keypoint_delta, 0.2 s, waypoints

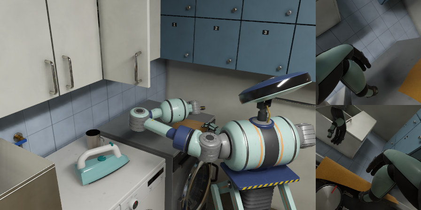R 293 874 1620, -86 8 51, -7 -100 4, 53, tips 15 13 125, 21 81 126, 4 81 125, -12 82 122. L 90 715 1526, -30 87 39, 52 50 -70, 49, tips 15 -15 124, 21 -79 125, 4 -80 125, -12 -80 121. Camera 1716, 0 39 92, 100 0 0

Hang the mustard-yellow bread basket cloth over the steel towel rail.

R499500500t500500500i500500500m500500500r500500500 L500500500498498503502502497t500500500i500500500m500500500r500500500
